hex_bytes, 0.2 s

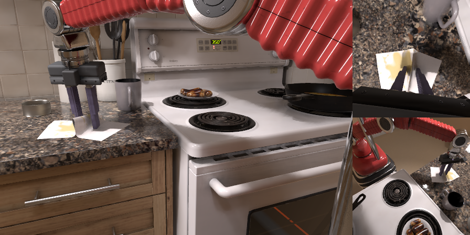R -242 214 667, 2 98 17, 99 0 -13, 33. Camera 1138, 0 29 96, 100 0 0

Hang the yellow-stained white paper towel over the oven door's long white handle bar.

80B7FE7C1800800800BE8
